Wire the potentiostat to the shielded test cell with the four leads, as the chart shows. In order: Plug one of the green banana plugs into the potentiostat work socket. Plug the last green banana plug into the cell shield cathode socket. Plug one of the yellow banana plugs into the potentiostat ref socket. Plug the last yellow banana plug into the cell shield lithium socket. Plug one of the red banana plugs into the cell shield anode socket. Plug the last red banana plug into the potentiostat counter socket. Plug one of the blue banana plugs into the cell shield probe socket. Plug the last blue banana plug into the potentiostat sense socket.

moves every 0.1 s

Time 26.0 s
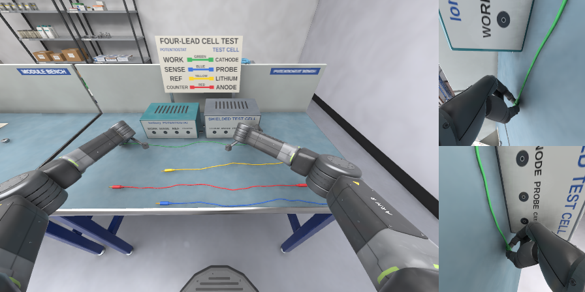C543 R553624392569572510486499599000t514538623i516558626m507544563r490541557l478541551e576580306 L376625391431572503496501400000t516465624i516445625m506455563r490458556l478458551e395577289 E500540

R502479484500489500500t506528486i506468483m500501498r500501499l500501499 L517478483500511500500t504472488i505526487r500499499
R500487487500487500500t506526488i506471485 L518486487500513500500t504468485i506530484r500499499
R498494491500486500500t506530485i506467482r500502499 L517492491500514500500t505464482i508534480
R497495494500486501500t506529486i506469484 L517493493500515500500t505461478i508537476
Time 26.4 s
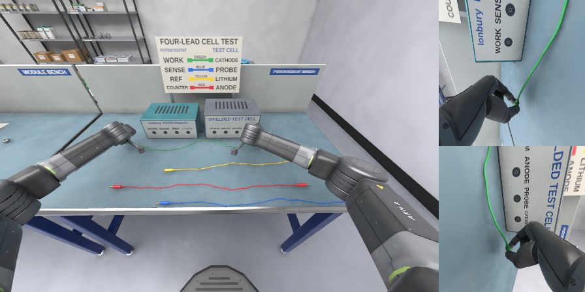C543 R552620389566572524467499595000t515538624i516558626m507545562r490543556l478542550e587579304 L383620387432572517477501403000t517465624i516445625m506455563r490457556l478458551e386575282 E500540

R497496494500487501500t504521491i504477489 L516494493500515500500t504468484i507531482
R497496493500487500500t504518493i504479491 L516494493500514500500t503476490i505524489m500499498r500499499l500500499
R496497493500486500500m500500501 L515495494500514500500t502481493i504519492m500499499
R495497494500486500500e515495494 L515496494500515499500
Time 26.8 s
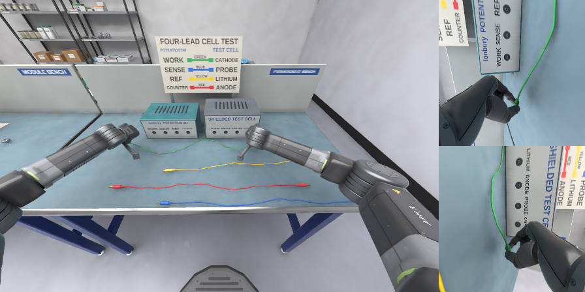C543 R550618387560572536450499586000t516537624i516558626m507545562r490543555l478542550e595579301 L390618385437572531457501410001t517465624i516444626m506454561r490457555l478458550e382574277 E500540

R495497495500486500500 L514497495500515499500t501481493m500501501l501500501
R495497496500486501500 L514497495500514500500
R495498497500486501500 L513497496500514500500
R496498498500487500500 L513498496500515500500
